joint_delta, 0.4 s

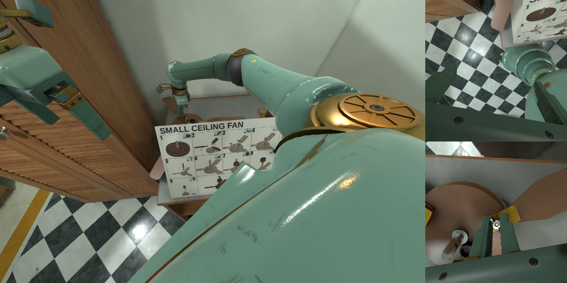R joints 85 35 -103 50 125 -76 -33, 602 -325 887, 6 15 -99, 92 -40 -1, 12. L joints 120 12 -89 92 153 -117 58, 404 -4 1208, 0 0 -100, -89 -46 0, 110. Torso joints 370. Base. Head -46 54. Camera 106 -52 1396, 40 -42 -81, -72 -70 0

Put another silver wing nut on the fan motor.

R499499501498501500499526 B500500500
